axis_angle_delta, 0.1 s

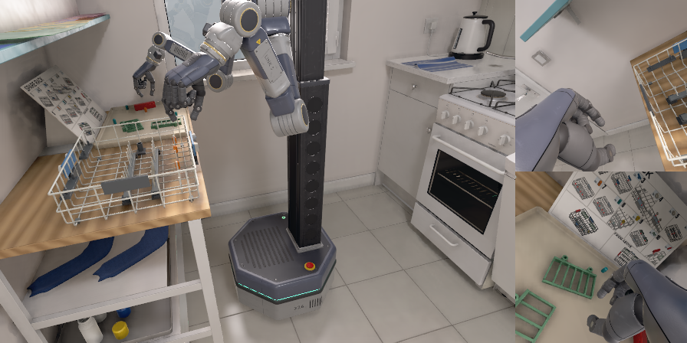R 494 -374 954, 0 0 -100, 100 2 0, 16, tips 15 25 124, 15 68 125, 6 44 74, -10 40 66, -21 39 59. L 344 421 1098, 17 0 -98, -95 -26 -17, 17, tips 15 -24 124, 15 -69 125, 6 -43 75, -10 -41 66, -21 -40 59. Base. Camera 339 1112 1328, -19 -85 -50, -97 25 -6

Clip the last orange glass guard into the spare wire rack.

right position: 1.2 -5.2 -0.4; rotation: -0.10 0.01 -1.00 3.4; gripper: 1.6; thumb: 0.1 0.0 0.0; index: 0.0 0.0 0.0; middle: 0.0 0.0 0.0; ring: 0.0 0.0 0.0; little: 0.0 0.0 0.0
left position: 0.0 0.0 0.0; gripper: 1.7; thumb: 0.0 0.0 0.0; middle: 0.0 -0.1 0.1; ring: 0.0 0.0 0.0; little: 0.0 0.0 0.0
base: 0.0 0.0 0.0
